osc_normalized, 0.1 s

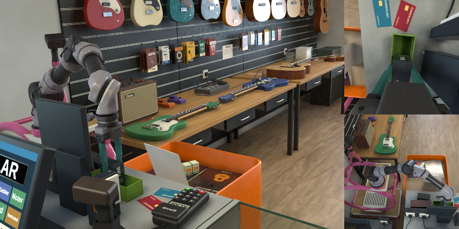R 931 -332 1070, 0 0 -100, 0 -100 0, 48. Camera 1819 -1070 1540, -62 73 -27, 77 63 -6

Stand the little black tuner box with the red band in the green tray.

[0.001, -0.001, -0.041, 0.000, 0.000, 0.000, -0.08]
